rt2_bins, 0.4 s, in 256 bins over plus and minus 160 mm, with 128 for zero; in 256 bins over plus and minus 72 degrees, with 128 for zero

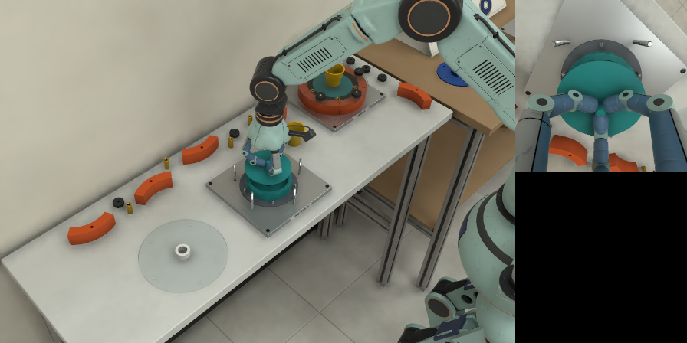R 499 214 914, 0 0 -100, 5 100 0, 9, tips 0 -13 132, 11 6 132, -11 6 132. Base. Camera -85 1023 1932, 42 -55 -72, -79 -61 1

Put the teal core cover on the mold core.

0 126 128 116 128 128 128 255 128 129 127 128 128 128 128 127 128 128 128 128
